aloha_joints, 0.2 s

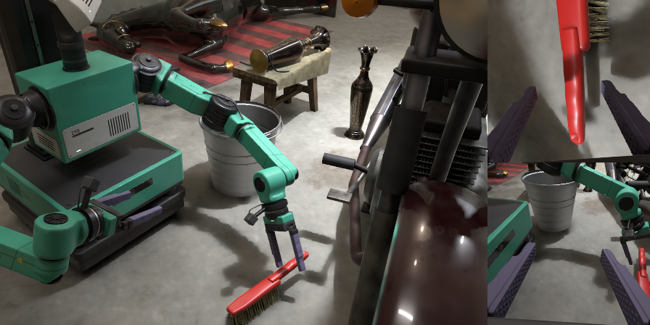R joints 48 65 -57 89 -35 78 -88, 411 -108 321, -17 93 -33, 99 15 -7, 80. L joints 61 30 -72 45 -104 43 -90, 645 163 75, 49 -19 -85, -85 13 -51, 80. Torso joints 34. Camera 1084 -552 921, -54 65 -54, 76 64 0
[1.061, 0.527, -1.254, 0.789, -1.816, 0.750, -1.567, 1.00, 0.842, 1.129, -1.000, 1.562, -0.609, 1.362, -1.543, 1.00, 0.034]

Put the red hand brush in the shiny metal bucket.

[1.035, 0.435, -1.231, 0.628, -1.781, 0.697, -1.673, 1.00, 0.841, 1.129, -1.000, 1.561, -0.608, 1.363, -1.544, 1.00, 0.034]
